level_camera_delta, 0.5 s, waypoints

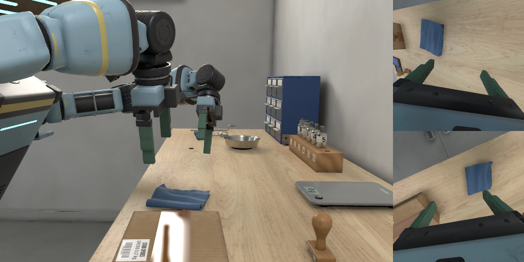R -73 124 680, 5 97 24, 17 -24 96, 110. L 24 182 1008, -9 87 -48, 16 49 86, 110. Camera 286, 0 15 99, 100 -1 0

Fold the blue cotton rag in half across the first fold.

done
